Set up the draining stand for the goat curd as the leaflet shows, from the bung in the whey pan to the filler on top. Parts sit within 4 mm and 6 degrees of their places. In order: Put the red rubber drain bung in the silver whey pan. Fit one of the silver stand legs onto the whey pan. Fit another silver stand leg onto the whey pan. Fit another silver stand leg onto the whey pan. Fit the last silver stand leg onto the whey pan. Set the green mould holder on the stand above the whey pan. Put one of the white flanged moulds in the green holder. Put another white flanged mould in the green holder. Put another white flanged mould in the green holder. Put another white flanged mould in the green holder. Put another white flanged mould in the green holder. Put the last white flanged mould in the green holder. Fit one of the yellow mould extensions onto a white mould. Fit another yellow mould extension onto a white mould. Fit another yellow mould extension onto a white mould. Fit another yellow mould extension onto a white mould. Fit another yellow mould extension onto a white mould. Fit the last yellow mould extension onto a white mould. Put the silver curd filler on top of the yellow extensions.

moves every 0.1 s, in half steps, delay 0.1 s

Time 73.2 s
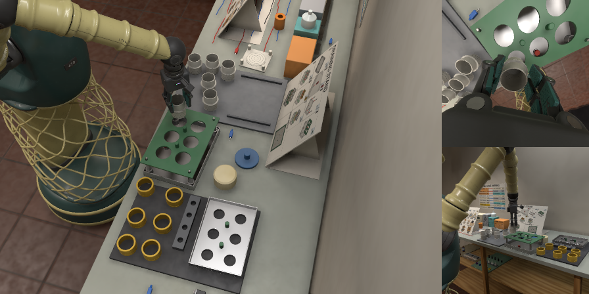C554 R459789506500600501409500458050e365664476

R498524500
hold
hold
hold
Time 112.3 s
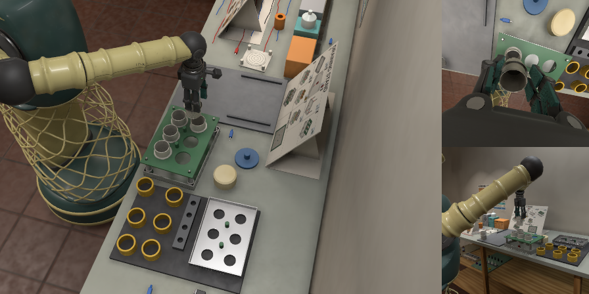C554 R475777496500600500466500406051e369696443

R487568442e485534466
R496566470
R500552492
R500528500
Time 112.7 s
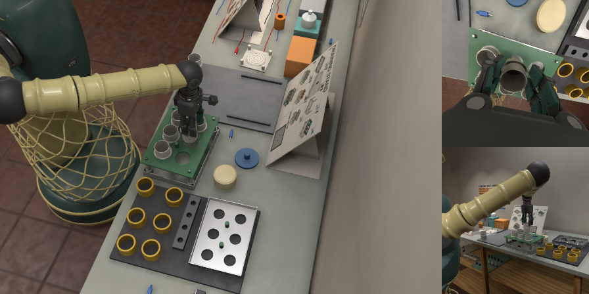C554 R472790483500600500466500406051e366703435

R498506502
hold
hold
hold
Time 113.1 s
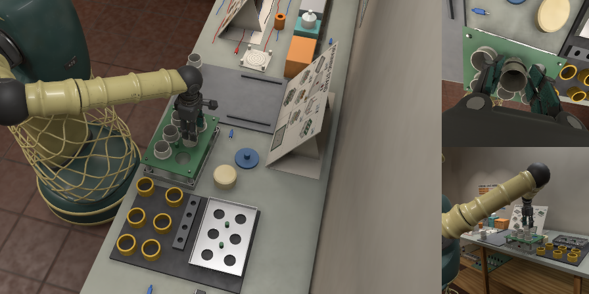C554 R472794483500600500466500406051e366704435

hold
hold
R500500502
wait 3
R500502502
R502504502
R500510502
